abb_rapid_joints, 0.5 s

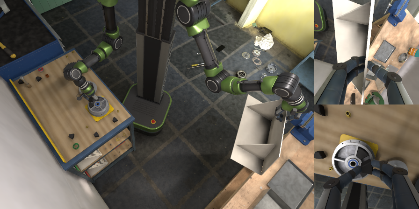R joints 13 -5 106 39 -102 92, 427 -236 975, 0 -3 -100, -13 -99 3, 21, tips 0 -19 145, 12 19 147, -12 19 146. L joints 60 41 103 -20 -94 -165, 341 781 1345, 2 23 -97, 7 97 23, 0, tips 0 6 145, 12 -8 146, -12 -8 146. Torso joints 810. Base. Camera 904 296 2176, -44 -9 -89, -33 94 7
T_ROB_R: MoveAbsJ [13.5,-5.4,105.9,39.2,-101.8,91.9], vmax, fine, tool0;
T_ROB_R: g_MoveTo 21.2;
T_ROB_R: Set_thumb [0.0,-19.4,144.7];
T_ROB_R: Set_index [11.5,18.5,146.5];
T_ROB_R: Set_middle [-11.5,19.2,146.1];
T_ROB_L: MoveAbsJ [60.4,40.8,103.3,-20.0,-93.5,-165.3], vmax, fine, tool0;
T_ROB_L: g_MoveTo 0.0;
T_ROB_L: Set_thumb [0.0,6.2,144.8];
T_ROB_L: Set_index [11.5,-7.5,146.3];
T_ROB_L: Set_middle [-11.5,-7.6,146.1];
Set_torso [809.9];
Set_base [0.0,0.0,0.0];

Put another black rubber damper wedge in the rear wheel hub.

T_ROB_R: MoveAbsJ [13.5,-5.6,102.3,38.8,-98.9,89.5], vmax, fine, tool0;
T_ROB_R: g_MoveTo 6.3;
T_ROB_R: Set_thumb [0.0,-8.4,140.9];
T_ROB_R: Set_index [11.5,7.8,143.0];
T_ROB_R: Set_middle [-11.5,9.4,143.2];
T_ROB_L: MoveAbsJ [60.4,40.8,103.4,-20.0,-93.6,-165.4], vmax, fine, tool0;
T_ROB_L: Set_thumb [0.0,-14.8,132.8];
T_ROB_L: Set_index [11.5,14.4,133.8];
T_ROB_L: Set_middle [-11.5,12.4,135.6];
Set_base [0.1,0.1,0.0];
